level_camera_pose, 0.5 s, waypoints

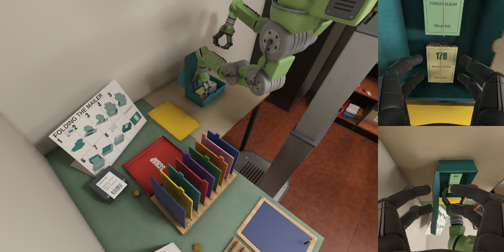R 204 669 1262, -35 86 -37, 73 0 -69, 28, tips 19 -22 130, 18 22 131, -18 22 130, -18 -22 131. L 79 835 1032, 0 100 0, 72 0 -69, 63, tips 19 39 146, 18 -39 146, -18 -39 146, -18 39 147. Base. Camera 1680, 0 76 65, 100 0 0
R551667565465586463573500431028t500500500i500500500m500500500r500500500 L520709508500600500572500431063t500500500i500500500m500500500r500500500 B500500500

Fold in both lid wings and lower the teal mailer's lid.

R551667565466586463573500431028t500500501 L518685506499600500561500421063 B501500500
